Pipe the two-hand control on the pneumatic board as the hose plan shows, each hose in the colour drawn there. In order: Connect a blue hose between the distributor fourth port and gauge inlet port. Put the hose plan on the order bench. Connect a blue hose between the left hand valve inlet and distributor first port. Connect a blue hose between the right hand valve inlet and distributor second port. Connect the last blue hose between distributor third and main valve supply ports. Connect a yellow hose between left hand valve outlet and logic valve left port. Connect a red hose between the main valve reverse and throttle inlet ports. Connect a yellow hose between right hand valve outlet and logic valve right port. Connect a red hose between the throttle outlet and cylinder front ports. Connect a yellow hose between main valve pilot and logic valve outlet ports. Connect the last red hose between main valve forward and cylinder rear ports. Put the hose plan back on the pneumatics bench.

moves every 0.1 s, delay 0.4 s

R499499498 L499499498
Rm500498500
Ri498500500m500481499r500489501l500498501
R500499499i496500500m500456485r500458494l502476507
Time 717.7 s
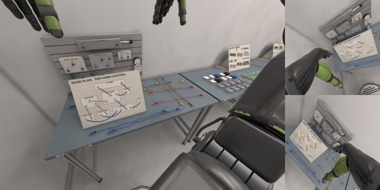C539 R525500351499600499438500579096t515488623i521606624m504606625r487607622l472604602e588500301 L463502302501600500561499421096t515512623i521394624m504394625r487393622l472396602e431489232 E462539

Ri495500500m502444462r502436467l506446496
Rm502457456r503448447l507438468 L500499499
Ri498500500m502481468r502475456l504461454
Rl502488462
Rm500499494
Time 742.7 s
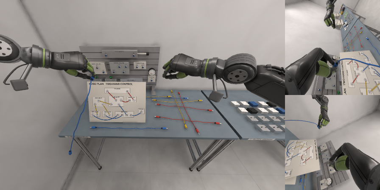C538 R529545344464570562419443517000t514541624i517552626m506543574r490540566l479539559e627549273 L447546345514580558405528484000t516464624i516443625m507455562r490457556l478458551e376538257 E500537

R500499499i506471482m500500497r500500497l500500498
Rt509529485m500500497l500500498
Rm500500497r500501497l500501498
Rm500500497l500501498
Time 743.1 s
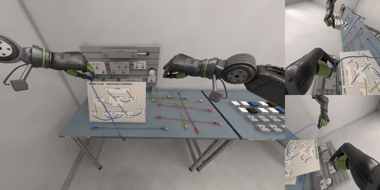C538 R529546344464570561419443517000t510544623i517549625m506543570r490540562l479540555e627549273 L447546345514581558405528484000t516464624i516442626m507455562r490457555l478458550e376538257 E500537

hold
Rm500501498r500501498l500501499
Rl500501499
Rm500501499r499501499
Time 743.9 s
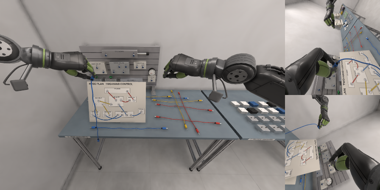C538 R529546344464570561419443517000t510545623i518549624m506544563r490542556l478542551e627549273 L447546345514581558405528484000t516464624i516442626m507455562r490457555l478458550e376538257 E500537

hold
hold
hold
Ri503485490 Lt500485494l501500501
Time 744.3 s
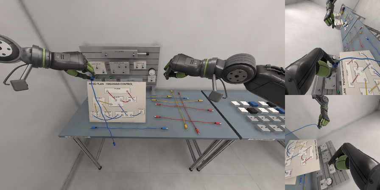C538 R529546344464570561419443517000t509553619i519536619m506546562r490543556l478542551e627549273 L447546345514581558405528484000t516464624i516442626m507455562r490457555l478458550e376538257 E500537

hold
hold
hold
hold
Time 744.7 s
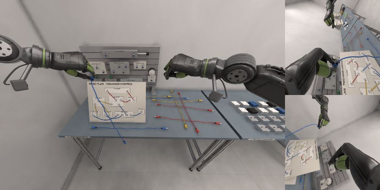C538 R529546344464570561419443517000t509553619i519537619m506546562r490543556l478542551e627549273 L447546345514581558405528484000t516464624i516442626m507455562r490457555l478458550e376538257 E500537

hold
hold
hold
hold
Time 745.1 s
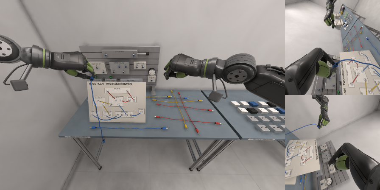C538 R529546344464570561419443517000t509553619i519537619m506546562r490543556l478542551e627549273 L447546345514581558405528484000t515464624i516442626m507455562r490457555l478458551e376538257 E500537

hold
hold
hold
hold
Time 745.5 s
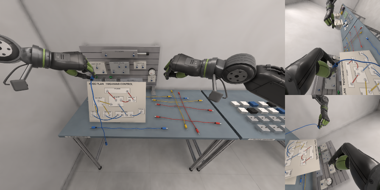C538 R529546344464570561419443517000t509553619i519537619m506546562r490543556l478542551e627549273 L447546345514581558405528484000t515464624i516442626m507455562r490457555l478458551e376538257 E500537

hold
hold
Lt502484495
hold
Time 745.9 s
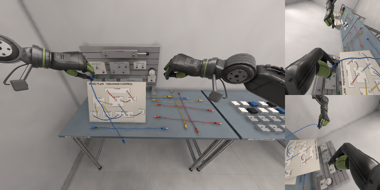C538 R529546344464570561419443517000t509553619i519537619m506546562r490543556l478542551e627549273 L447546345514581558405528484000t515464624i516442626m507455562r490457555l478458551e376538257 E500537

hold
hold
hold
hold
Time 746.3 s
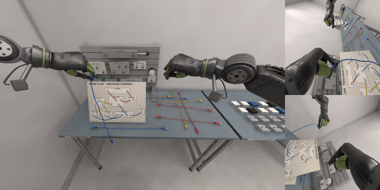C538 R529546344464570561419443517000t509553619i519537619m506546562r490543556l478542551e627549273 L447546345514581558405528484000t515464624i516442626m507455562r490457555l478458551e376538257 E500537

hold
hold
hold
hold
